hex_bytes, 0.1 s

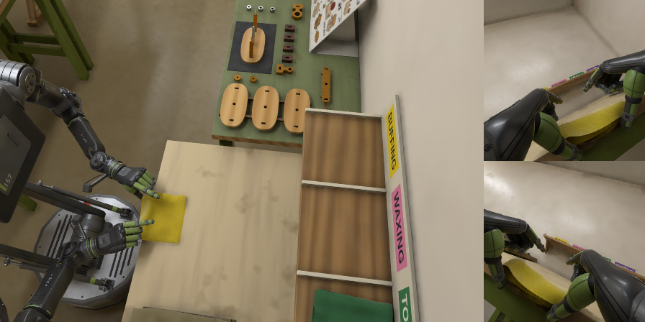R -305 1117 367, 81 49 33, 50 -87 5, 68, tips 15 -10 124, 15 103 125, 6 43 74, -10 40 66, -21 39 59. L -295 1116 463, 71 49 -52, -47 87 17, 68, tips 15 10 123, 15 -103 125, 7 -43 74, -10 -41 66, -21 -39 60. Base. Camera 1145, 0 88 47, 100 1 0

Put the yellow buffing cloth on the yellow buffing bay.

80A8287D88008008004CA8008008008008008008008008008008008008008008008157E97E48008008004B1800800800800800800800800800800800800800800800800800800
